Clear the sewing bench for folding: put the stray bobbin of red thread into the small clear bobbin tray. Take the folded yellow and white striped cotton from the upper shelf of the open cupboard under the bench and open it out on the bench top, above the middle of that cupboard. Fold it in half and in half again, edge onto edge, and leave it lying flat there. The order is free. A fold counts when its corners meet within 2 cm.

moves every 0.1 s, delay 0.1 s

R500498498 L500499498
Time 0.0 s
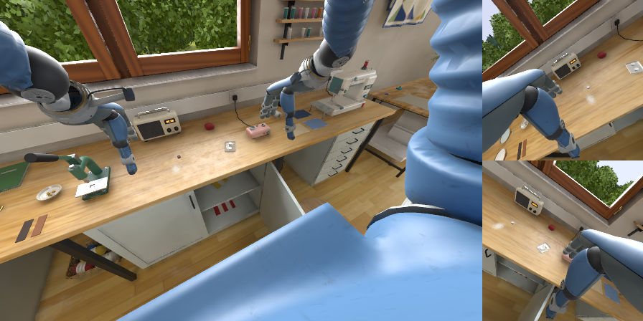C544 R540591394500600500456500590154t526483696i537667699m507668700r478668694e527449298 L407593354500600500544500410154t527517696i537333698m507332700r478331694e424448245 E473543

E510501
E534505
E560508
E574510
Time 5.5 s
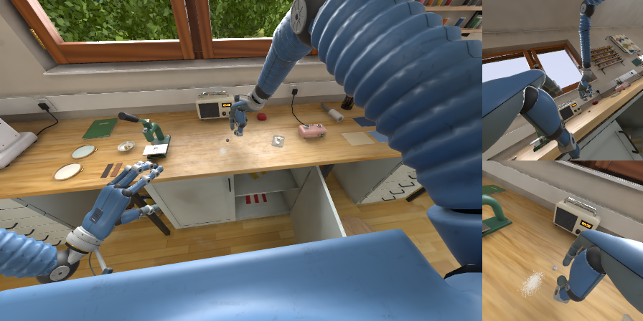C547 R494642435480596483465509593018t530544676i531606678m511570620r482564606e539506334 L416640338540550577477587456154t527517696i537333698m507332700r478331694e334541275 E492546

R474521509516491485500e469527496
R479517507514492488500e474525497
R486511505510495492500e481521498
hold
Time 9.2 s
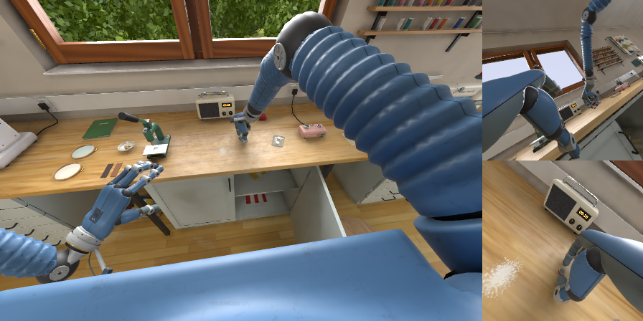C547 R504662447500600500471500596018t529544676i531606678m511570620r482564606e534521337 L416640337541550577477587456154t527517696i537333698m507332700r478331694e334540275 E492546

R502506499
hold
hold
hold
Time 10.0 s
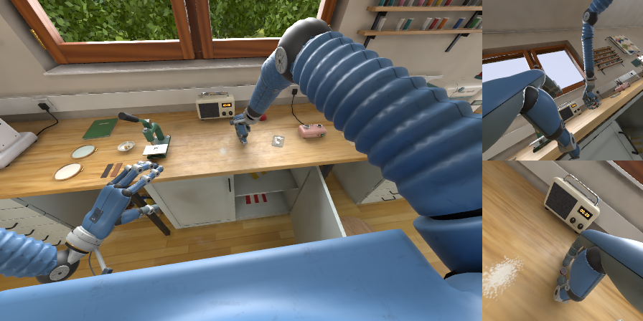C547 R504664448500600501471499596018t529544676i531605677m511570620r482564606e535523338 L416640338541550577477587456154t527517696i537333698m507332700r478331694e334540275 E492546

hold
Ri499502502
hold
Ri499503502
R503503497
R503499498
R503496498i499503503e485510496
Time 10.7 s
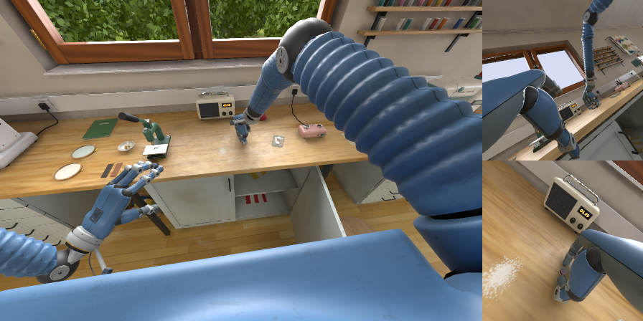C547 R504664448500600501471499596017t530544676i531605677m511570620r482564606e536523338 L416640338541550577477587456154t527517696i537333698m507332700r478331694e334540275 E492546

R503495499i499504503e485510496
hold
hold
Ri500501500
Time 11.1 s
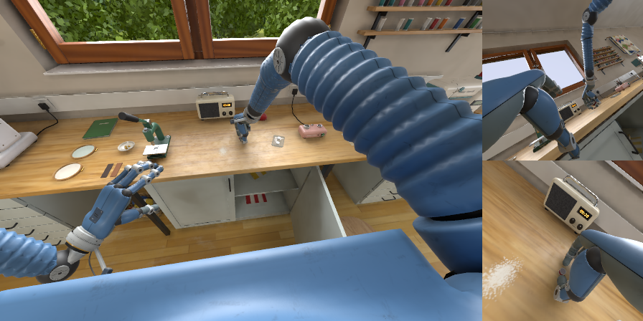C547 R504663448500600500471500596019t530544676i530608680m511570620r482564606e534523338 L416640338541550577477587456154t527517696i537333698m507332700r478331694e334540275 E492546

Ri500500499
Ri500499499
R502499498t500504500i501494499
Rt500505500i501494499
Ri501494499
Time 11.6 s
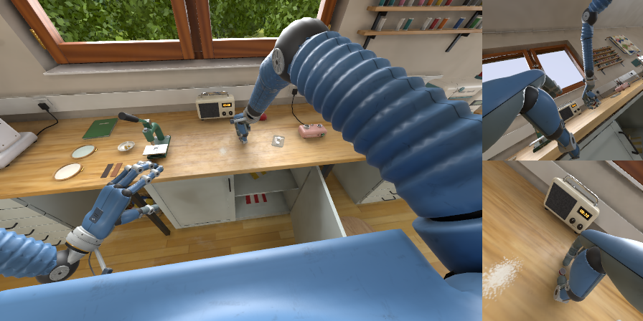C547 R504663448500600500471500596017t529545676i531606679m511570620r482564606e533523337 L416640337541550577477587456154t527517696i537333698m507332700r478331694e334540275 E492546

Ri501494500
Rt500501500
Rt500502500i500495500
Rt500503500i500494500
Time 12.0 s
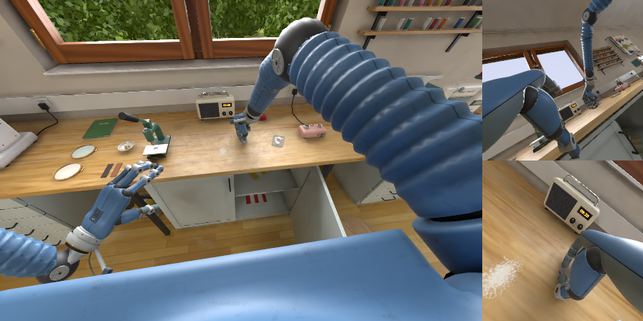C547 R504663448500600500471500596009t530549676i532599679m511570620r482564606e533523337 L416640338541550577477587456154t527517696i537333698m507332700r478331694e334540275 E492546

Rt500504500
Rt500504500i501494500
Rt500500499i500498499
Rm500500497r500500498
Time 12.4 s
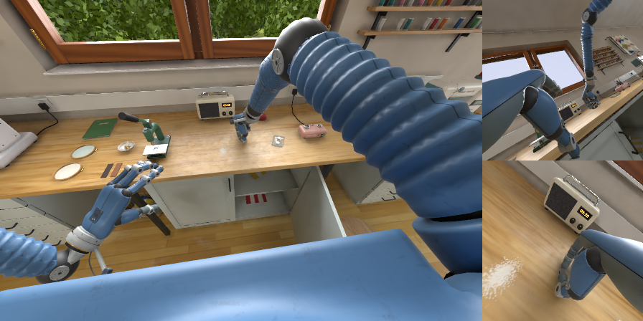C547 R504663448500600500471500596004t529552677i532594680m511570620r482564606e533523337 L416640338541550577477587456154t527517696i537333698m507332700r478331694e334540275 E492546

Rm500500496r500501497
Rm500500496r500501496
Rt500503500i500498500
hold
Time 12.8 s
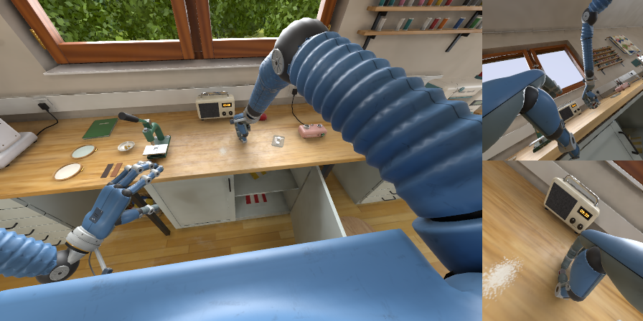C547 R504663448500600500471500596005t529551676i533593679m511570616r482565603e533523337 L416640338541550577477587456154t527517696i537333698m507332700r478331694e334540275 E492546

hold
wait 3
R503498497
R504497496
hold
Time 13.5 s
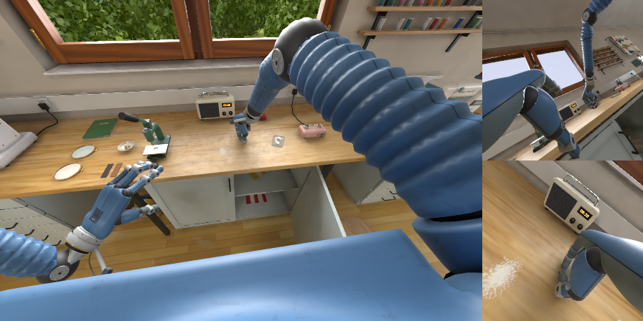C547 R504663448500600500471500596004t529552676i532593679m511570615r482565602e533523337 L416640338541550577477587456154t527517696i537333698m507332700r478331694e334540275 E492546

hold
hold
hold
hold
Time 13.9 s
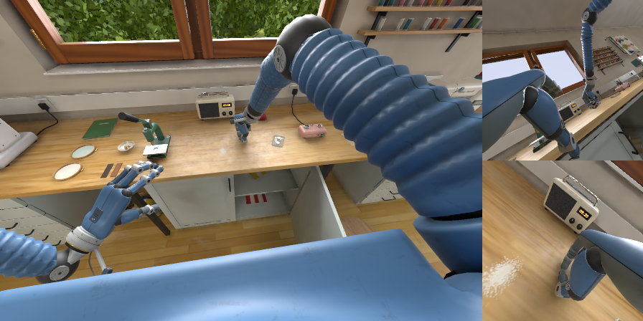C547 R505663447500600500471500596003t529552676i532592679m511570615r482565602e534522337 L416640338541550577477587456154t527517696i537333698m507332700r478331694e334540275 E492546

R503497498
R503495498
R503492498
R503488498
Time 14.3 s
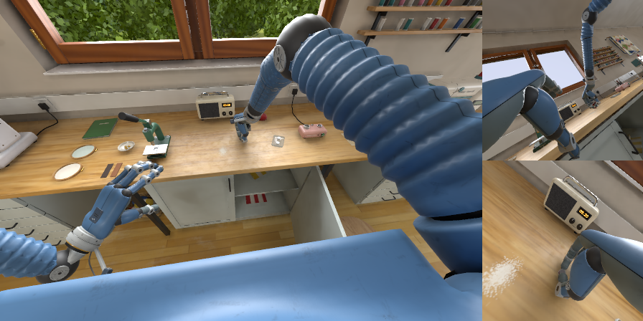C547 R505662447500600500471500596003t529553676i533592679m511570615r482565602e534522337 L416640338541550577477587456154t527517696i537333698m507332700r478331694e334540275 E492546

R502478498t501502499i501498499m500500499r500500499
R505469498500499500500
R515466497500496500500i500498499
R529468495500492500500
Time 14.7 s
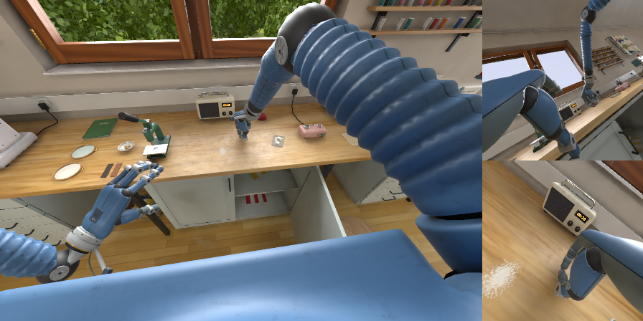C547 R505657447500600500470500596002t530553676i533592679m511570614r482565601e534518336 L416640337541550577477587456154t527517696i537333698m507332700r478331694e334540275 E492546

R547477493499488500500e553482512
R559485492499484501500e571488515
R567491491499482501500e578495515
R570495490499480502500e578503513
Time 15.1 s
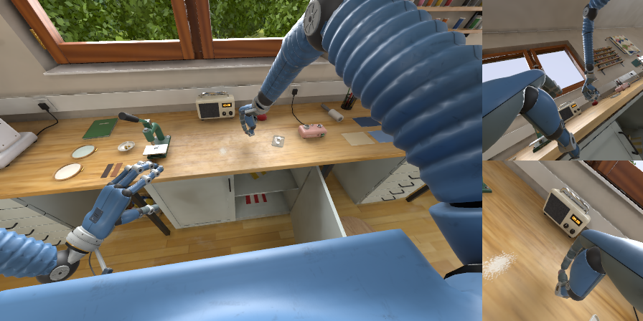C547 R516649446502600501460500592002t530553676i533591679m511570614r482565601e549508338 L416640338541550577477587456154t527517696i537333698m507332700r478331694e334540275 E492546

R570495490499480502500e571507509
R571496490499480501500e562511506
R571497490499480501500
R571499490499481500500
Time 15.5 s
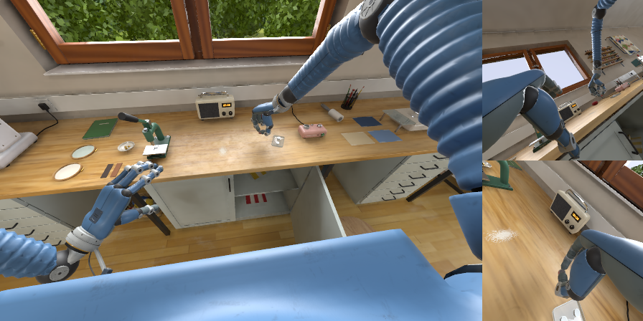C547 R536647443501600501441499581002t530553676i533591679m511570614r482565601e574506340 L416640337541550577477587456154t527517696i537333698m507332700r478331694e333540275 E492546

R566506491499483500500
R558514491499485500500
R541519494499489500500
R524519496499494500500 L501499499
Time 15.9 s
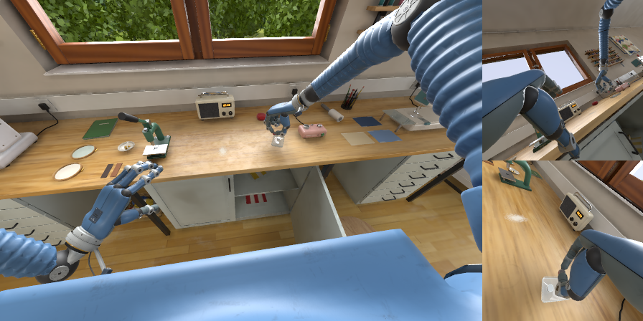C547 R556648440500600501426499567002t530553676i533591679m511570614r482565601e591510340 L415640338541550577477587456154t527517696i537333698m507332700r478331694e333540275 E492546

R511514497
hold
hold
hold
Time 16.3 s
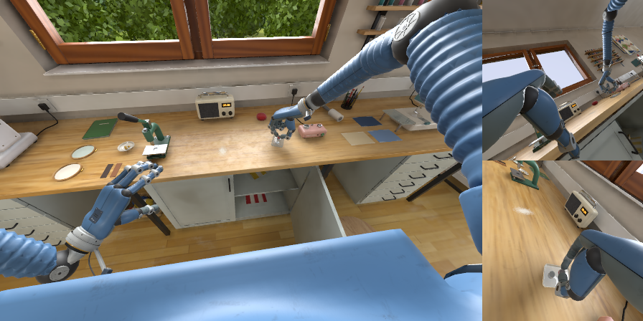C547 R561654439500600500422500563002t530553676i533591679m511570614r482565601e595516341 L415640337541550577477587456154t527517696i537333698m507332700r478331694e333540275 E492546

hold
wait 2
R500498500
hold
hold
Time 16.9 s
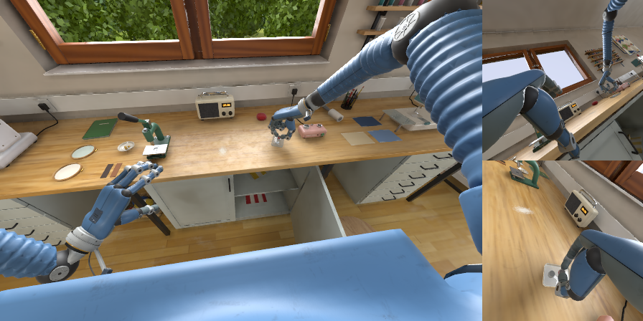C547 R562654439500600500422500563002t530553676i533591679m511570614r482565601e595516341 L416640337541550577477587456154t527517696i537333698m507332700r478331694e333541275 E492546

L501498499
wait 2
R500502499
R501506499
R501512499
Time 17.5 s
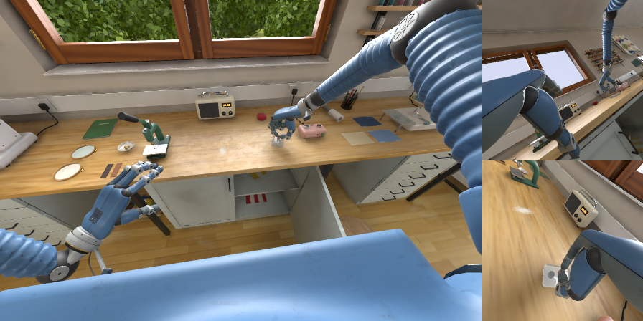C547 R561654439500600500422500563002t530553676i533591679m511570614r482565601e594516341 L416640337541550577477587456154t527517696i537333698m507332700r478331694e333540275 E492546

R501516499
R501516498
R501513498
R501508499
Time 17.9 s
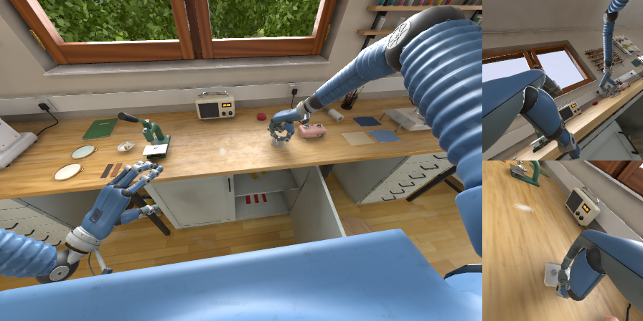C547 R561659439500600500422500563002t530553676i533591679m511570614r482565601e594520342 L416640337541550577477587456154t527517696i537333698m507332700r478331694e333540275 E492546

R501505499
R501503499
hold
hold
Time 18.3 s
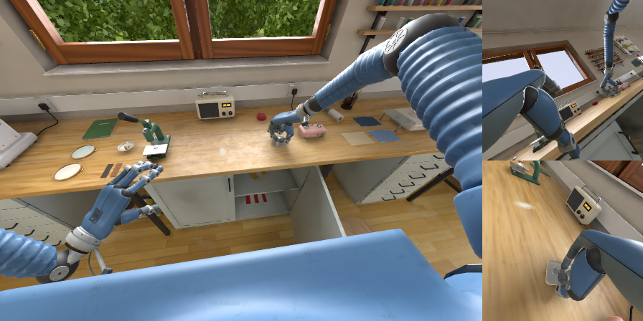C547 R561661440500600500422500563002t530553676i533591679m511570614r482565601e595522342 L416640337541550577477587456154t527517696i537333698m507332700r478331694e333540275 E492546

Rt500501500i500499500
hold
Rt500499500i500501500
Rt500497500i500502500
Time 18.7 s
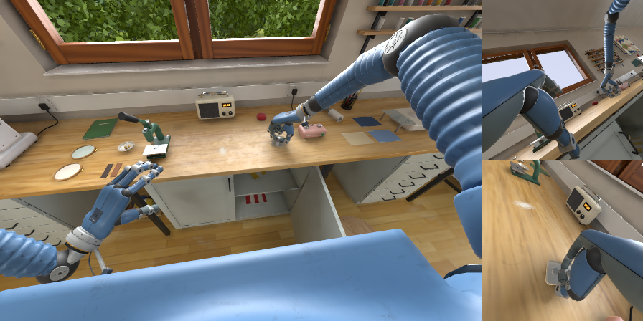C547 R561661440500600500422500563002t530553676i533592679m511570614r482565601e595522342 L416640338541550577477587456154t527517696i537333698m507332700r478331694e333540275 E492546

Rt500496500i499504500
Rt500495500i499504500
Rt500494501i499508499m500500503r500500503
Rt500494501i499508499m500500504r500499504
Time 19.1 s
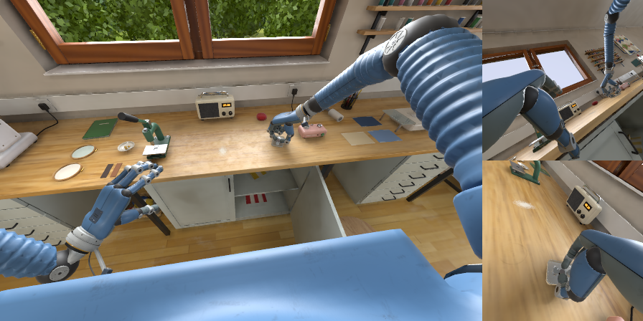C547 R561662439500600500422500563007t530549675i532595679m511570614r482565601e595523342 L416640337541550577477587456154t527517696i537333698m507332700r478331694e333540275 E492546

Ri499507500r500499504
Ri499505501m500500503
Rr500500502
Rt499496502i499505502
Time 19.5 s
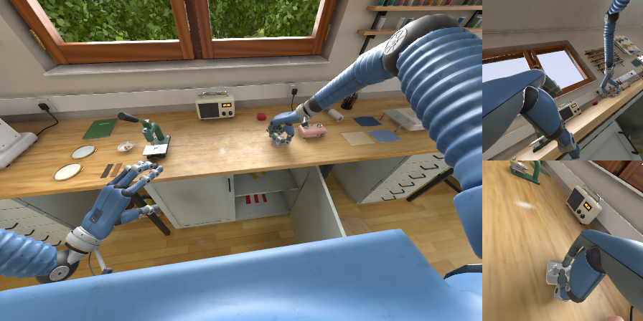C547 R561662439500600500422500563012t530547675i532601677m511570619r482564606e595522342 L416640337541550577477587456154t527517696i537333698m507332700r478331694e333540275 E492546

Rt499495502
Ri499505502
hold
Rt499494502
Ri499506502
R501498499t498494502
R501495499t498493502
R501491499i499506503e491502502
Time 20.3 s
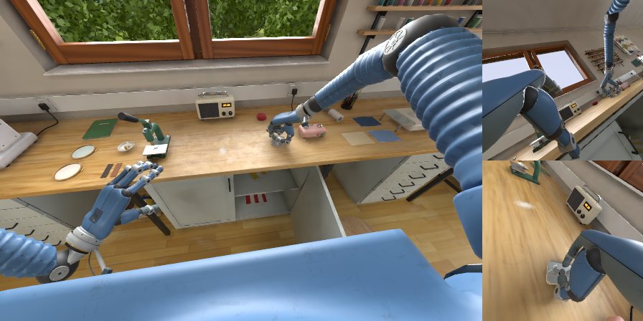C547 R561662439500600500422500563013t530547675i532601678m511570619r482564607e595522342 L416640337541550577477587456154t527517696i537333698m507332700r478331694e333540275 E492546

R501483499
R500475498500501500500t501506499i501497499r500500499
R497469497500505501500t502514496i502490495m500500496r500501496
R493468493499510501500t501502499i500496498m499500500r500501500
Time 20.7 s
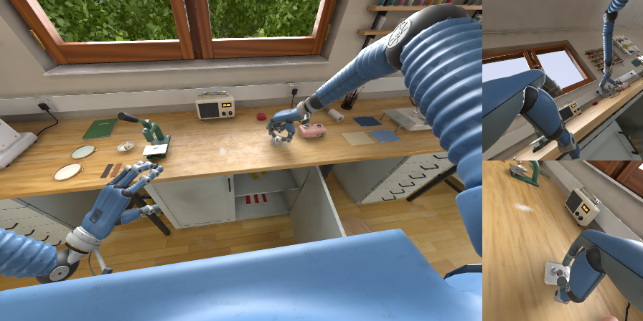C547 R561657439500600500423500564017t529545676i531604679m511570619r482564606e594519341 L416640337541550577477587456154t527517696i537333698m507332700r478331694e333540275 E492546

R489472491498516501500t501500500i500498500m500500501r500500501
R486476489497520501500t501504499i501495499m500500498r500500498
R484480487497523502500t500499500i500499500m500500501r500499501
R484482487497525502500t499499501i499503501
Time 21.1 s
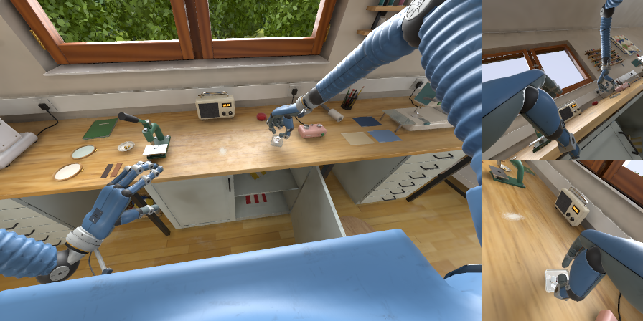C547 R557648437498600499435500576007t530551675i532598677m511570617r482565604e593508339 L416640337541550577477587456154t527517696i537333698m507332700r478331694e333541275 E492546

R486483486497525503500
R488484485497525503500
R490484484497525504500
R491485484497525504500
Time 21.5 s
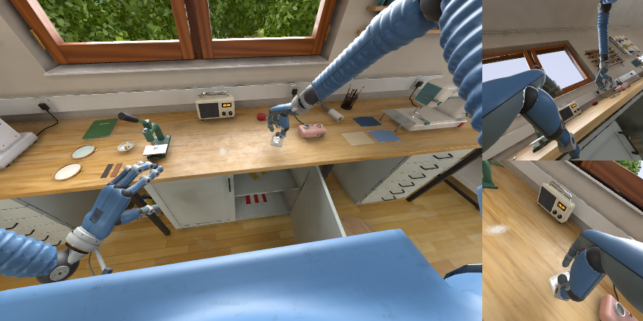C547 R552643433495600497459501591012t529548676i531602678m511570620r482564607e591498335 L416640338541550577477587456154t527517696i537333698m507332700r478331694e333541275 E492546

R493485483498524505500
R495486483498524506500
R497486481499524507500e528498492
R499487479499524507500e536504492
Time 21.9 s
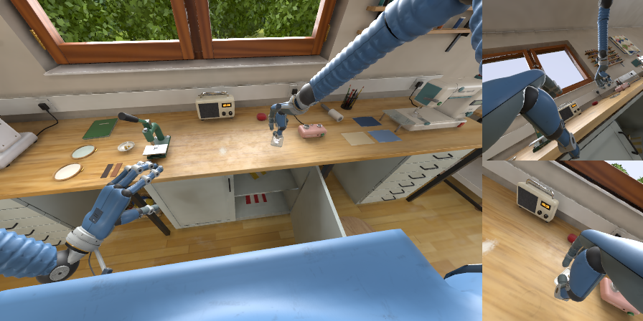C547 R549638429488599498487500599012t529548676i531602678m511570620r482564607e596492331 L416640338541550577477587456154t527517696i537333698m507332700r478331694e334541275 E492546

R501488477501524507500e543510492
R503489475502523508500
R506492474504523508500
R508495472505522509500
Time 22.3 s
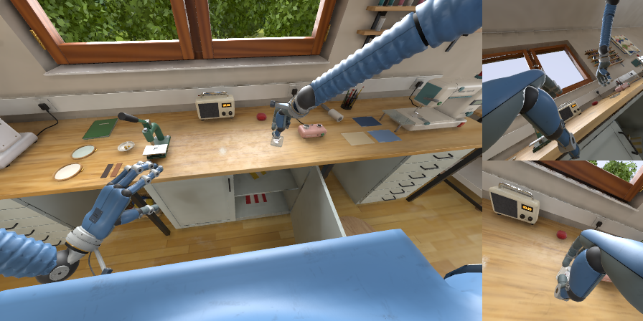C547 R548634423481598505514498599012t529548676i531602678m511570620r482564607e611494327 L416640338541550577477587456154t527517696i537333698m507332700r478331694e333540275 E492546

R509500470506522509500
R509505469506522510500
R508511467506522510500
R508516466506522510500
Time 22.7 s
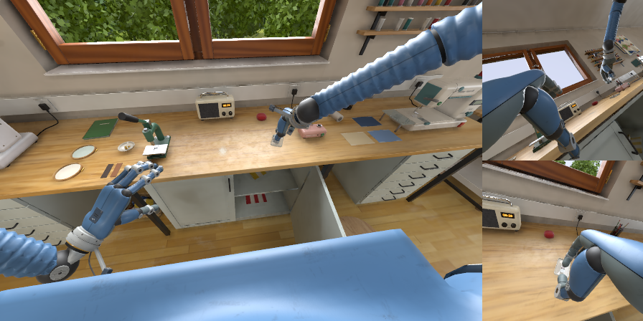C547 R551634415474595519540493591012t529548676i531602678m511570620r482564607e624500324 L415640338541550577477587456154t527517696i537333698m507332700r478331694e333541275 E492546

R507521464505522509500
R506524463505522509500e501539514
R505528462505522509500e496541517
R504530461506522510500
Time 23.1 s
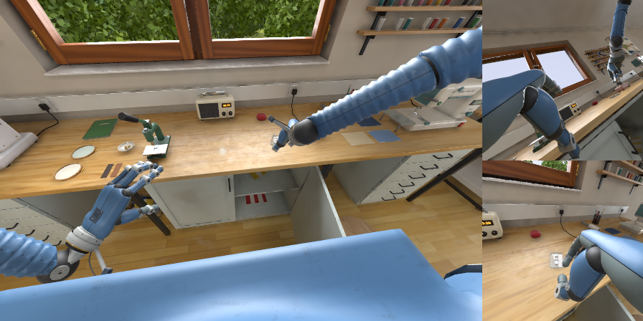C547 R552639405471590533562492578012t529548676i531602678m511570620r482564607e628510326 L416640338541550577477587456154t527517696i537333698m507332700r478331694e333541275 E492546

R504533460506522510500
R503535460507522510500
R502537459507522509500
R501538459507522509500
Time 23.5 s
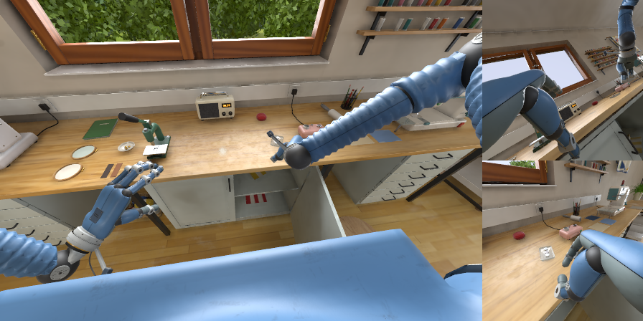C547 R553649394472584547581494559012t529548676i531602678m511570620r482564607e626524332 L415640338541550577477587456154t527517696i537333698m507332700r478331694e333541276 E492546

R499540459507522509500
R499541459508522508500
R498542459509522508500
R498542459509521507500
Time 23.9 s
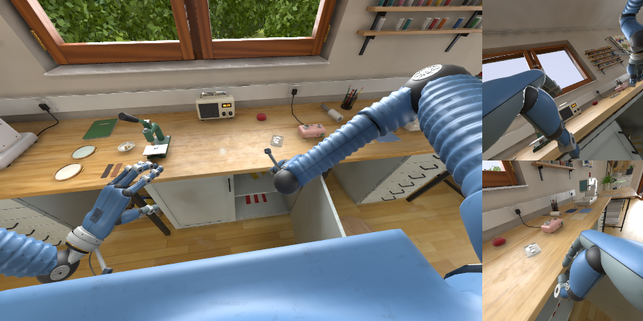C547 R554660382478576561593497537012t529548676i531602678m511570620r482564607e617543338 L416640338540550577477587456154t527517696i537333698m507332700r478331694e333541276 E492546

R498537464508519506500
R499530471506515504500e471548503
R500519481504509503500e480527502
Re489512501
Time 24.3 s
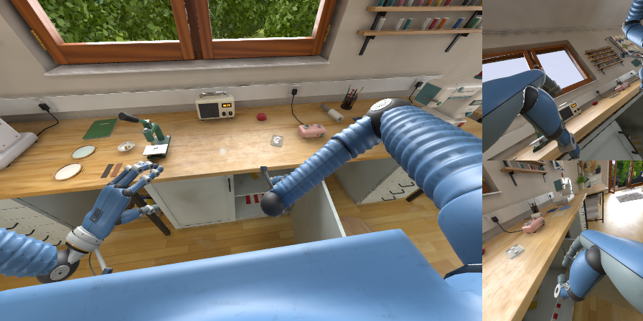C547 R554671372488569572599501516012t529548676i531602678m511570620r482564607e606563341 L416640338540550577477587456154t527517696i537333698m507332700r478331694e333540276 E492546

hold
R501500498
hold
hold
hold
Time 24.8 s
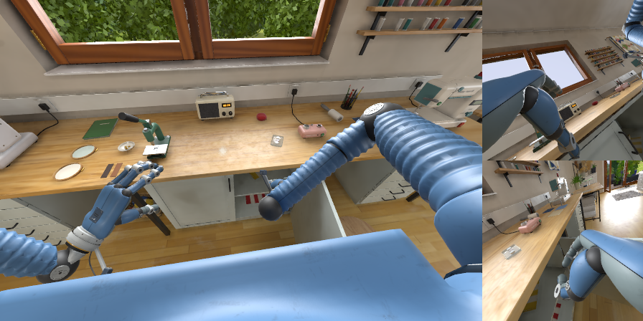C547 R553672371488568573599502515012t529548676i531602678m511570620r482564607e603566341 L416640338541550577477587456154t527517696i537333698m507332700r478331694e333540276 E492546

R501501499 L501501499
R501505499e499506500 L501505499e502506503
R501511499e499512500 L501510499e501512502
R501517499e499518500 L501516499e501518502
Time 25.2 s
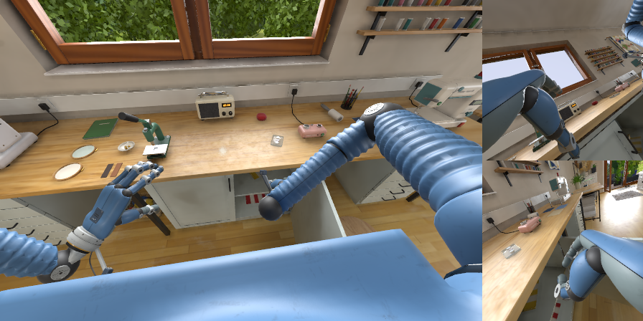C547 R553673371488568572599502515012t529548676i531602678m511570620r482564607e603566341 L416641338541550577477587456154t527517696i537333698m507332700r478331694e334540276 E492546

R501522500e498523500 L501521499e501523502
R501527499e498527500 L501526499e502528503
R501529499e498529500 L501529499e502531504
R501529499e498530500 L501529499e502531503
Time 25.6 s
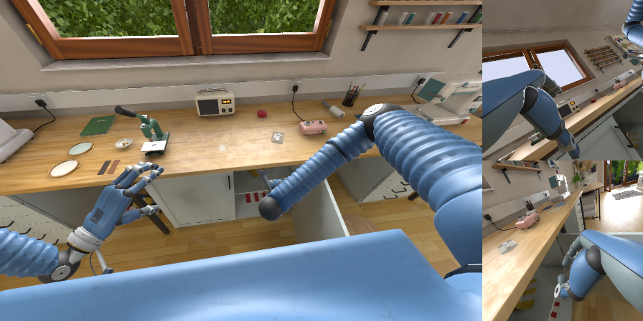C547 R553674371488568572599502515012t529548676i531602678m511570620r482564607e603566341 L416641338541550577477587456154t527517696i537333698m507332700r478331694e334540276 E492546

R501529499e498530500 L501528499e502530503
R501528499e499529500 L501527499e501529502
R501526499e499528500 L501525499e501527501
R500527499e499529500 L501527499e501529502
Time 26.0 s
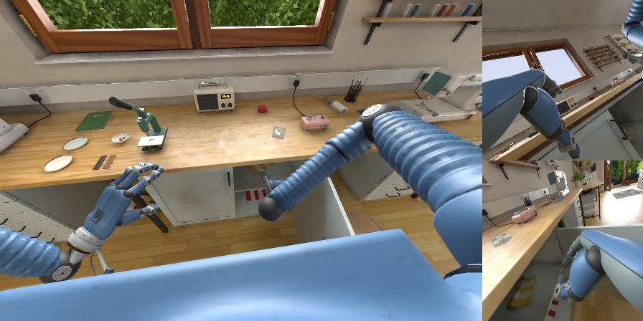C547 R553674371488568572599502515012t529548676i531602678m511570620r482564607e603566341 L416642338541550577477587456154t527517696i537333698m507332700r478331694e334541277 E492546

R501527499e499528500 L501526499e501528502
R501526499e499528500 L501526499e501528502
R501527500e499528500 L501526500e501528502
R501526499e499528500 L501526499e501527501
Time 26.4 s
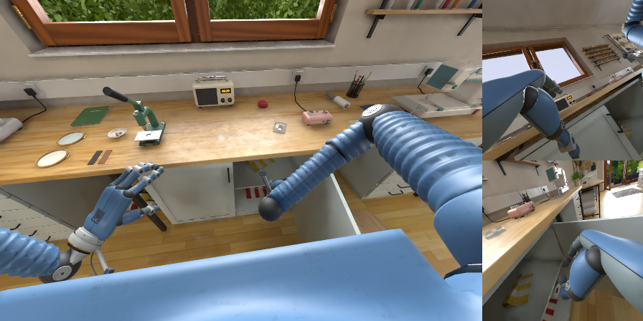C547 R553674371488568572599502515012t529548676i531602678m511570620r482564607e603566341 L416642338541550577477587456154t527517696i537333698m507332700r478331694e334541277 E492546

R501528499e499529500 L501527499e501529502
R501527499e499528500 L501526499e501528501
R501526499e499528500 L501526499e501527501
R500526500e500528500 L501526500e501528501
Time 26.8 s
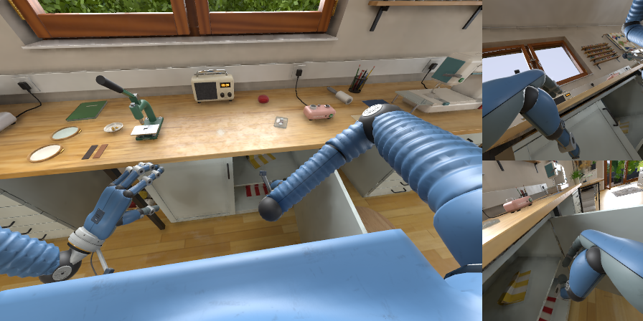C547 R553674371488568572599502515012t529548676i531602678m511570620r482564607e603566341 L416642338541550577477587456154t527517696i537333698m507332700r478331694e334541277 E492546

R500527500e499529500 L501527499e501529502
R501527500e500528500 L500526499e501528502
R501527499e499528500 L500526499e501528502
R501527499e499528500 L501526499e501528502
